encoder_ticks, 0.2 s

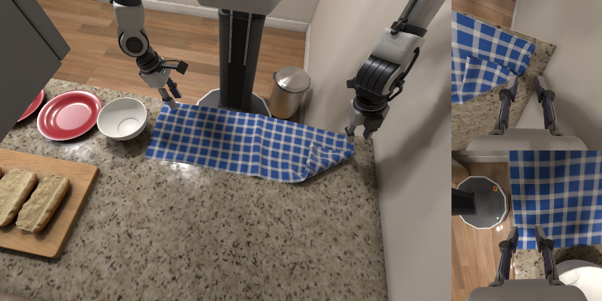R joints 131 -13 116 69 -28 32, 490 -120 57, 1 31 -95, 100 3 2, 33. L joints 135 24 107 -67 -37 56, 525 447 91, 4 31 -95, -28 92 29, 34. Torso joints 741. Camera 925 139 632, -45 -8 -89, -21 98 1
3541,1903,3363,2838,1731,2413,33,3583,2325,3265,1281,1632,2691,34,741

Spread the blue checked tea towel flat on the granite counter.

3548,1912,3353,2740,1727,2418,33,3594,2324,3289,1224,1634,2855,34,741
